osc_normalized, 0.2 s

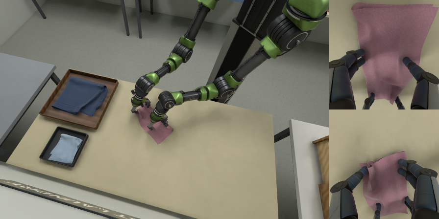R 664 -93 22, -12 0 -99, -99 -1 12, 65, tips 0 -44 145, 12 38 146, -12 38 146. L 644 56 19, -4 0 -100, 100 4 -4, 85, tips 0 52 146, 12 -50 147, -12 -50 147. Base. Camera 891 401 1016, -30 -36 -88, -80 60 3

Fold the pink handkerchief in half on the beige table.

[0.031, -0.006, -0.004, 0.001, 0.009, 0.005, -0.44, 0.000, -0.079, -0.001, 0.000, 0.083, 0.000, 0.000, 0.085, 0.000, 0.000, 0.000, 0.000, 0.000, 0.000, 0.000, -0.33, 0.000, 0.000, 0.000, 0.000, 0.000, 0.000, 0.000, 0.000, 0.000, 0.000, 0.000, 0.000]
